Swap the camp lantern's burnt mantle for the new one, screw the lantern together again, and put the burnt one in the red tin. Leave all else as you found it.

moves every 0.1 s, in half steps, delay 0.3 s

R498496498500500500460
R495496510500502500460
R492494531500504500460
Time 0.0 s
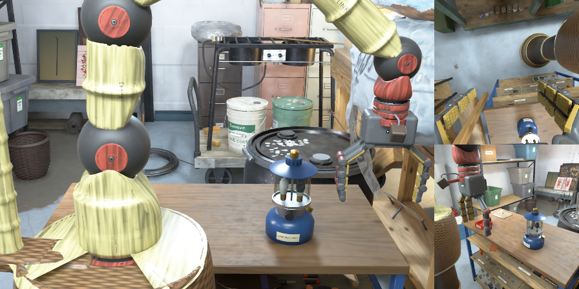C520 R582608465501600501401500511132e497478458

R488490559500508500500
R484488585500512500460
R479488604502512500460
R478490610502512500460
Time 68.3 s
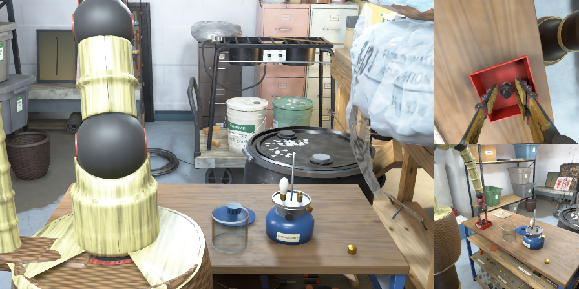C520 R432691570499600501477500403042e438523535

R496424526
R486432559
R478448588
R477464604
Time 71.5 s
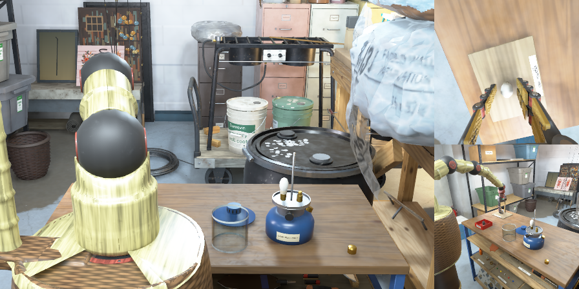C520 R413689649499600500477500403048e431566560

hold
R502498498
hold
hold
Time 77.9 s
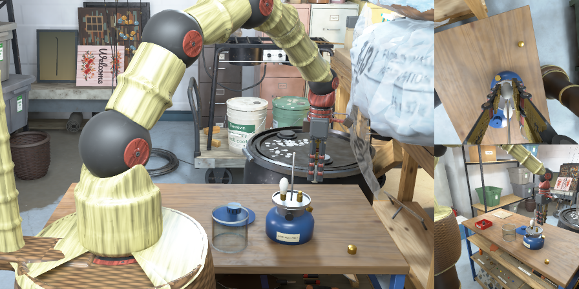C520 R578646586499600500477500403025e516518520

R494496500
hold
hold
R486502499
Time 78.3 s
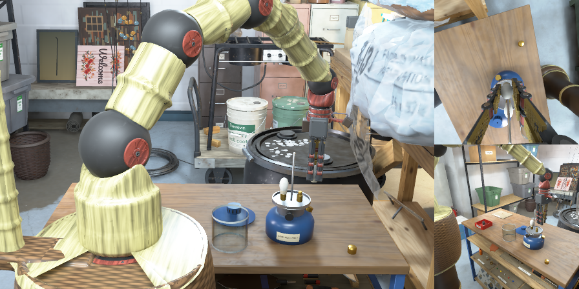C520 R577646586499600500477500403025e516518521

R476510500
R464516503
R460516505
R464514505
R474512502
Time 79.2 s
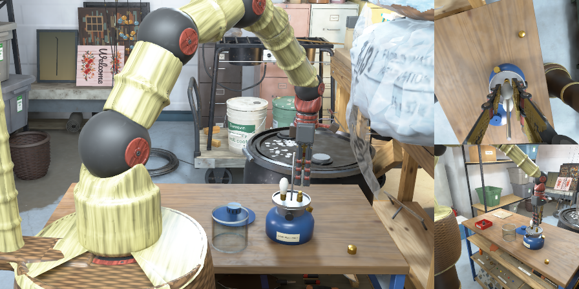C520 R569650588499600500477500403025e512518523

R496508496
R496508498
R496508498
R498506498
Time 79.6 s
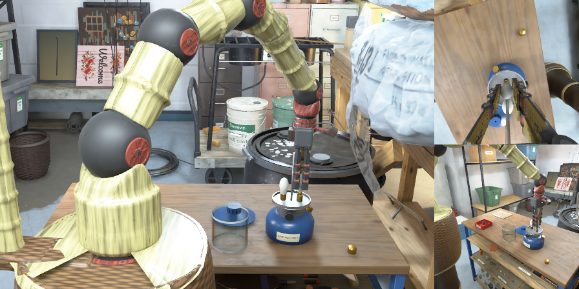C520 R568654588499600500477500403025e513520523

R498504496
hold
hold
hold
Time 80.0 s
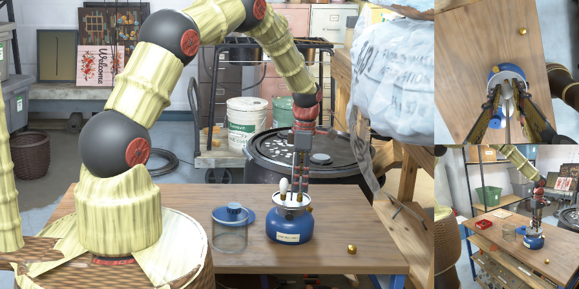C520 R568656588499600500477500403025e513521524

R496502498
R496508498500500500517
hold
hold
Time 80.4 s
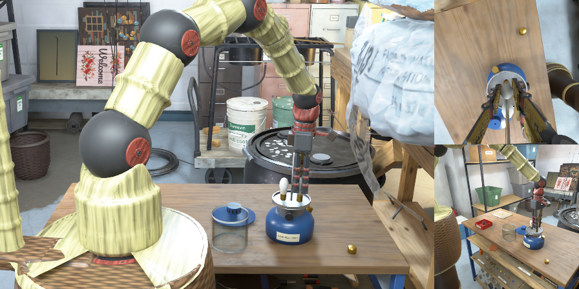C520 R568656588499600500477500403025e513521524

hold
hold
hold
hold
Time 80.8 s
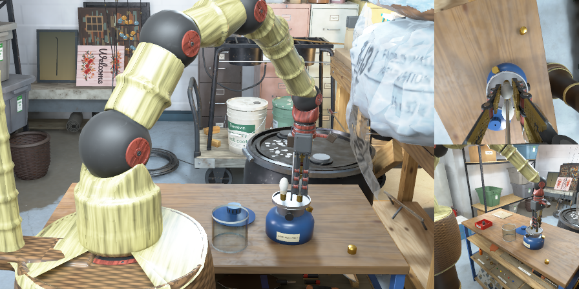C520 R568658588499600500477500403025e513522524

hold
R498492498
R500476496
R500454496
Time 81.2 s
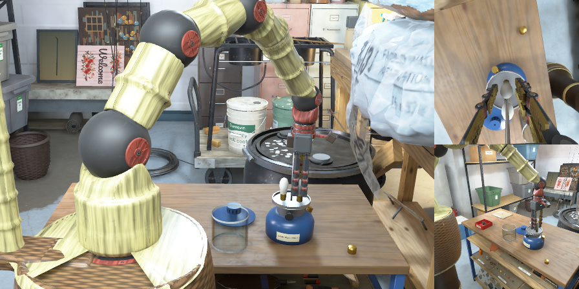C520 R567658588499600500477500403042e514522524

R501436492
R499430482
R492442450
R482460421
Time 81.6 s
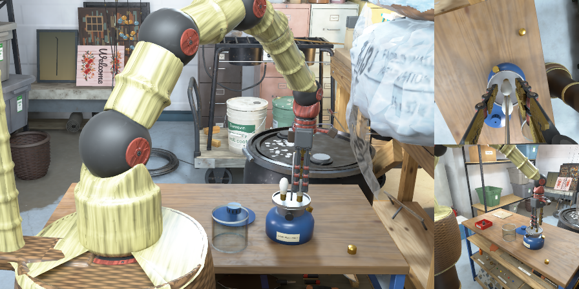C520 R568652588499600501477500403042e513520523

R455484409
R430500419500500500540
R404516445500500500540
R390520470498500500540
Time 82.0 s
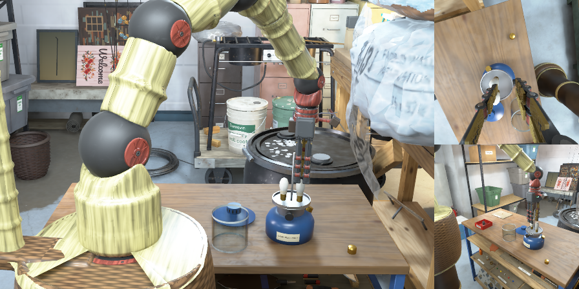C520 R566643576499600501477501403042e510509515

R385524488498500502540
R388528500498500502540
R392536510500500502540
R399544517500500500540
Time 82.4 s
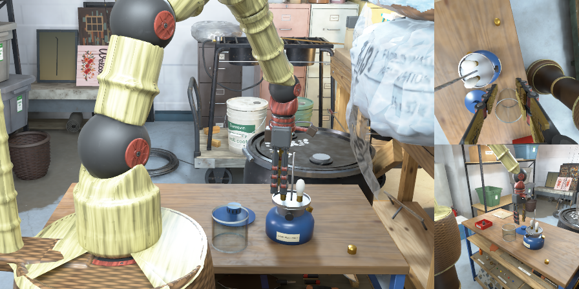C520 R549645567499600501477501403043e500501509

R405552523500500500540
R416558526500500502540
R441552522500500502540
R471540514502500502540
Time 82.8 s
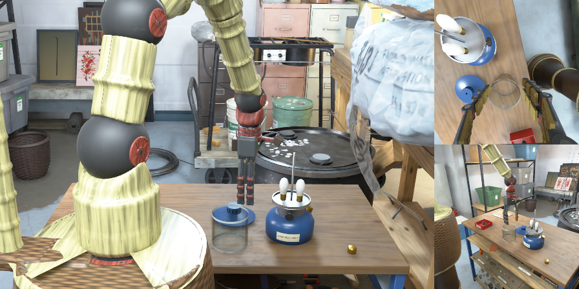C520 R524655569500600501477501403079e491501513

R490522505
hold
hold
R500496498500500500500
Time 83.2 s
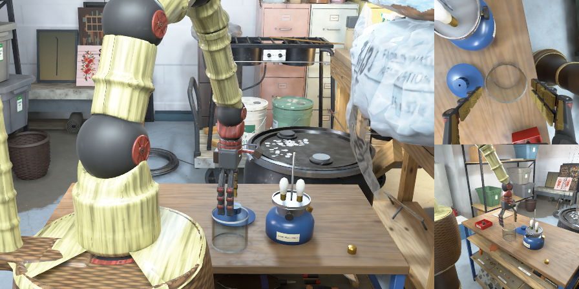C520 R514665574499600501477500403114e487507521

hold
hold
hold
hold
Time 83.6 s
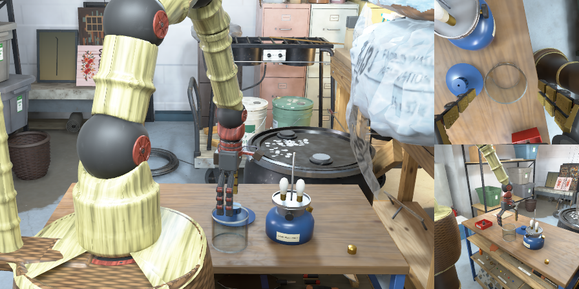C520 R514666573499600501477501403132e488508522

R500496496
hold
hold
R500498498
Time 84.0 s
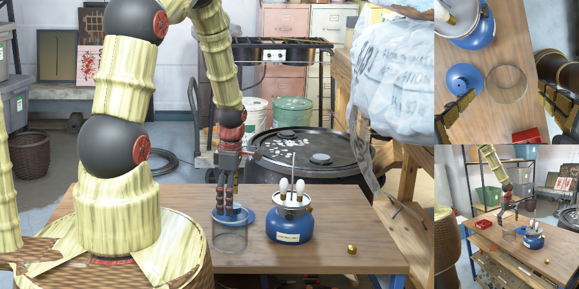C520 R514666574499600501477500403132e488508522

hold
hold
R500514500
R502534502
R500556500
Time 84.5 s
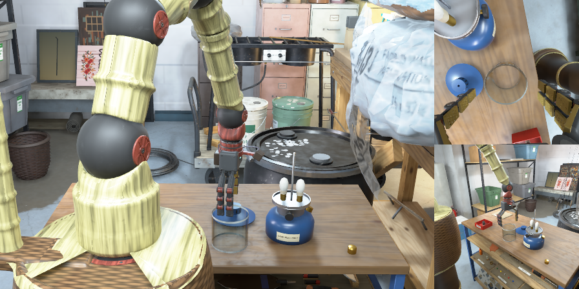C520 R514666573499600501477500403132e488508522

R500560502
R498552498
R500534500
R498516496
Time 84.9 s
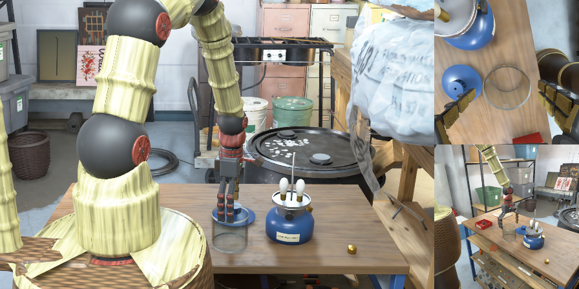C520 R515671574499600501477500403132e490514525

hold
hold
R498496500500500500471
hold
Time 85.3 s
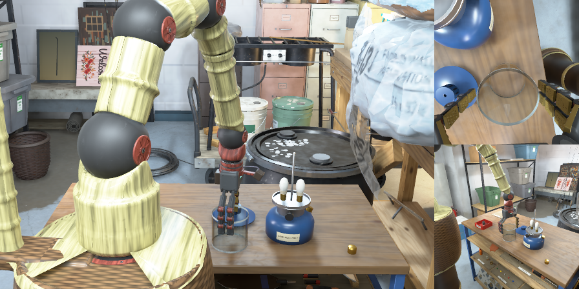C520 R515682574498600500477500403132e491520529

hold
hold
hold
hold
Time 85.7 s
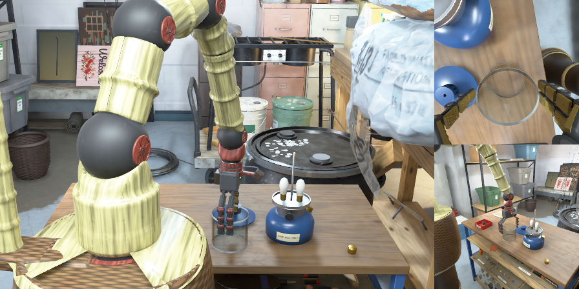C520 R514682574498600501477500403132e491520529

hold
hold
hold
hold
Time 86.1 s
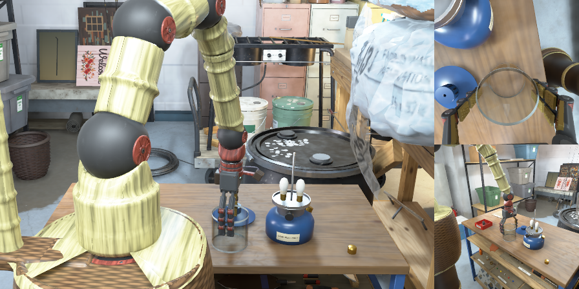C520 R514682574498600500477500403111e491520529

R500476498
R500452496
R502420496
R504400494
R510384501
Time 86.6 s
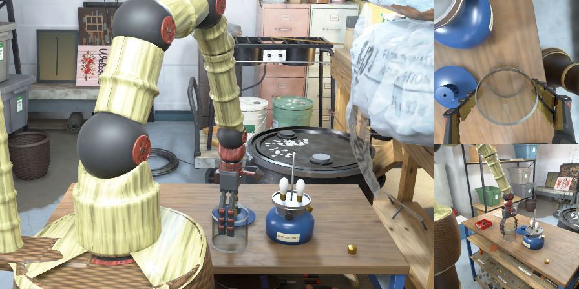C520 R514681574498600500477500403108e491519528

R514382505
R521386509
R529390510
R539390511
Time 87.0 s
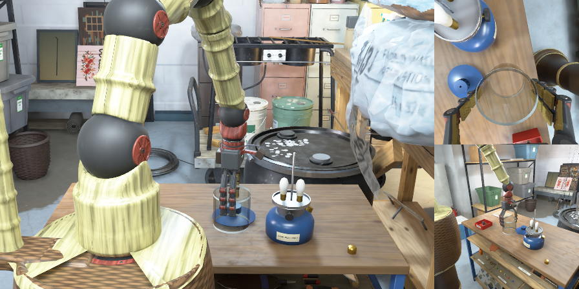C520 R516662574499600501477501403108e488506520

R547390513
R551394514
R557400516
R566408521
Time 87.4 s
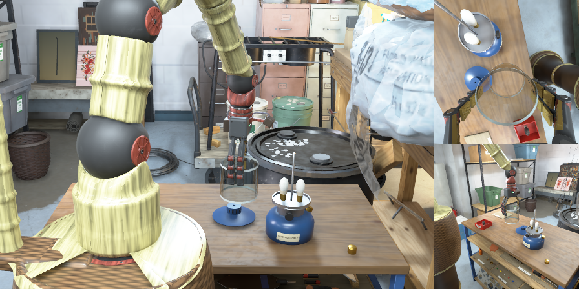C520 R522639576499600501477501403108e486495511

R574418525
R582432528
R588444530
R588464528
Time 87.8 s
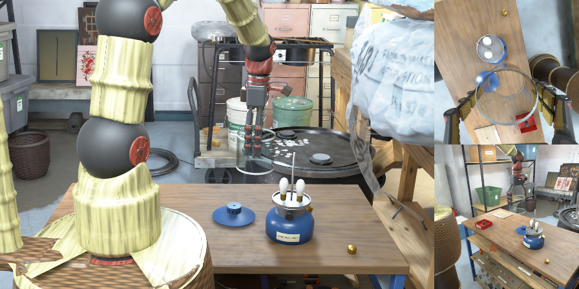C520 R534619580498600501477500403108e487490506

R584484524
R561506514
R535518508
R510516499
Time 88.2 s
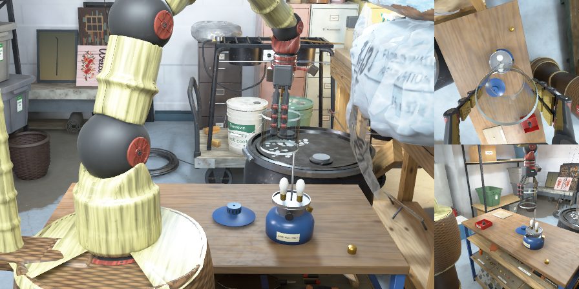C520 R552608586498600500477500403108e496493509

hold
hold
hold
R498516498
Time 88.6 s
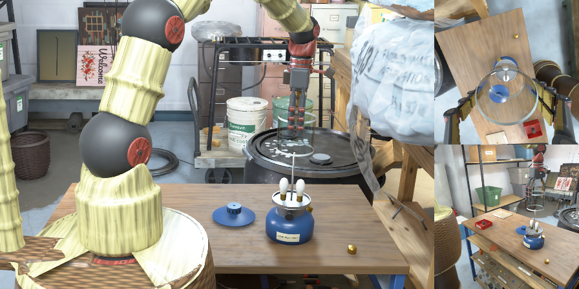C520 R562611589498600500477500403108e501498512

R498540500
R498568498
R500580498
R500590498
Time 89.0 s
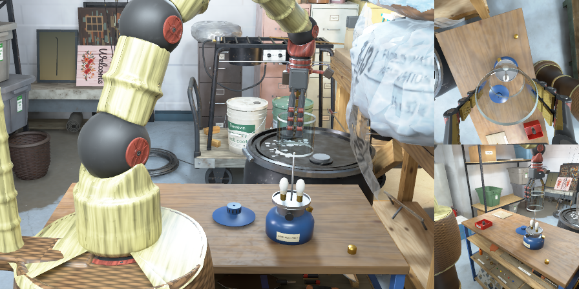C520 R561611589499600501477500403108e501498513

R498592498
R496588496
R494580494
R494558496
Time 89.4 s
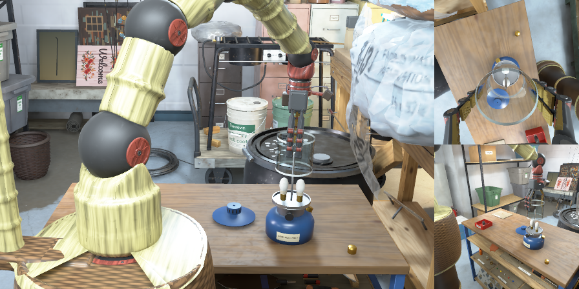C520 R562627589498600500477500403108e505506517

R496534498
R496522500
R496520500
R498516500
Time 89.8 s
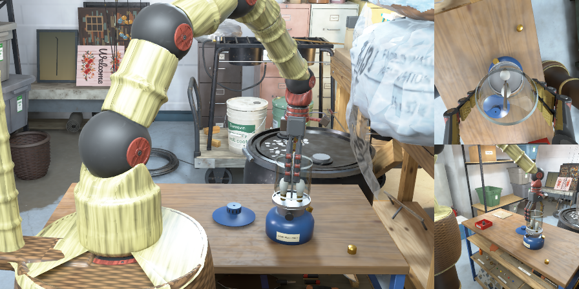C520 R562647589498600500477500403108e508514522

R498514500
hold
hold
hold
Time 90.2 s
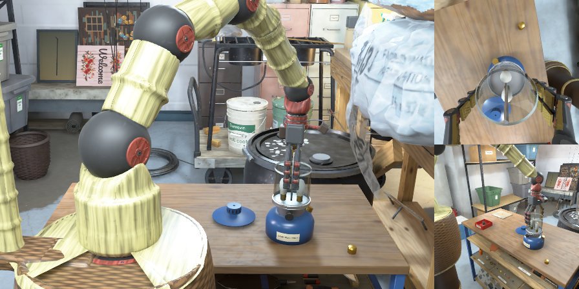C520 R561652589498600500477500403108e509517523

R498500498502500500524
hold
hold
hold
hold
